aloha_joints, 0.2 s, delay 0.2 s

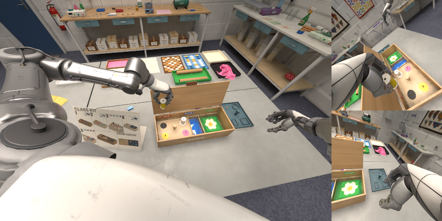R joints 93 93 -135 126 8 -27 123, 545 -372 316, 4 25 -97, 98 -17 0, 49, tips 13 18 134, 25 83 135, 7 84 135, -11 84 131. L joints 54 76 -69 139 63 -44 19, 489 175 325, -1 0 -100, -47 88 0, 28, tips 15 -28 134, 25 -72 135, 6 -74 135, -11 -67 131. Torso joints 913. Base. Head 20 54. Camera 123 24 802, 54 20 -82, 34 -94 0
[0.947, 1.322, -1.210, 2.420, 1.098, -0.769, 0.340, 0.27, 0.015, -0.028, 0.134, 0.025, -0.072, 0.135, 0.006, -0.074, 0.135, -0.011, -0.067, 0.131, 1.628, 1.615, -2.355, 2.199, 0.144, -0.468, 2.151, 0.47, 0.013, 0.018, 0.134, 0.025, 0.083, 0.135, 0.007, 0.084, 0.135, -0.011, 0.084, 0.131, 0.913, 0.000, 0.000, 0.000, 0.351, 0.951]

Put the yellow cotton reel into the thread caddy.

[0.690, 1.133, -1.232, 2.372, 0.626, -0.854, 0.599, 0.13, 0.014, -0.042, 0.130, 0.024, -0.065, 0.134, 0.006, -0.068, 0.134, -0.011, -0.068, 0.131, 1.628, 1.616, -2.355, 2.199, 0.143, -0.468, 2.151, 0.47, 0.014, 0.018, 0.134, 0.025, 0.083, 0.135, 0.007, 0.084, 0.135, -0.011, 0.084, 0.131, 0.913, 0.000, 0.000, 0.000, 0.351, 0.951]
